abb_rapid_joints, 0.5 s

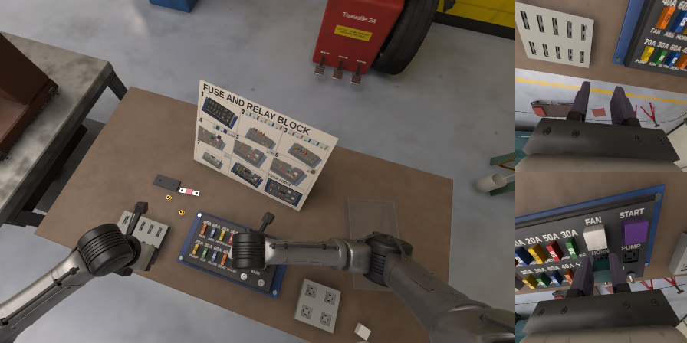R joints 19 16 -73 115 24 -105 108, 249 2 932, 0 0 -100, -50 -87 0, 27. L joints 18 58 -52 133 48 -90 32, 300 264 1003, 0 0 -100, -50 -87 1, 35. Torso joints 537. Base. Head -11 69. Camera 215 -11 1660, 36 -7 -93, -20 -98 0
T_ROB_R: MoveAbsJ [19.3,16.2,-72.6,115.5,24.0,-104.7,108.1], vmax, fine, tool0;
T_ROB_R: g_MoveTo 26.8;
T_ROB_L: MoveAbsJ [18.4,58.5,-52.5,132.6,48.3,-90.2,31.9], vmax, fine, tool0;
T_ROB_L: g_MoveTo 34.8;
Set_torso [537.0];
Set_base [0.0,0.0,0.0];
Set_head [-11.3,68.7];

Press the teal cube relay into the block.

T_ROB_R: MoveAbsJ [18.7,16.3,-72.9,113.7,23.2,-102.6,107.5], vmax, fine, tool0;
T_ROB_R: g_MoveTo 0.0;
Set_base [-0.1,0.0,0.0];
Set_head [-11.4,68.7];
